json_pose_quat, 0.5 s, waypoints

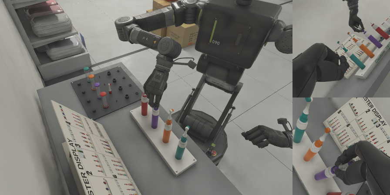R 471 -102 183, 4 0 -100, 99 15 4, 4, tips 15 38 124, 23 55 125, 5 58 124, -10 43 56, -22 42 51. L 387 250 118, 55 -57 -61, -25 58 -77, 0, tips 35 -65 102, 21 -42 64, 6 -40 64, -10 -38 59, -22 -37 55. Base. Camera 916 159 741, -57 -40 -72, -59 80 2
{"right": {"position": [0.471, -0.102, 0.183], "rotation": [0.015, 0.653, 0.758, 0.010], "gripper": 0.004, "thumb": [0.015, 0.038, 0.124], "index": [0.023, 0.055, 0.125], "middle": [0.005, 0.058, 0.124], "ring": [-0.010, 0.043, 0.056], "little": [-0.022, 0.042, 0.051]}, "left": {"position": [0.387, 0.250, 0.118], "rotation": [0.213, -0.238, 0.864, -0.389], "gripper": 0.000, "thumb": [0.035, -0.065, 0.102], "index": [0.021, -0.042, 0.064], "middle": [0.006, -0.040, 0.064], "ring": [-0.010, -0.038, 0.059], "little": [-0.022, -0.037, 0.055]}, "base": [0.000, 0.000, 0.000]}

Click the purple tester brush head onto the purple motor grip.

{"right": {"position": [0.470, -0.103, 0.173], "rotation": [0.014, 0.653, 0.757, 0.007], "gripper": 0.000, "thumb": [0.018, 0.059, 0.115], "index": [0.021, 0.044, 0.121], "middle": [0.005, 0.047, 0.119], "ring": [-0.010, 0.044, 0.055], "little": [-0.021, 0.041, 0.051]}, "left": {"rotation": [0.212, -0.238, 0.865, -0.388], "thumb": [0.035, -0.065, 0.101]}}
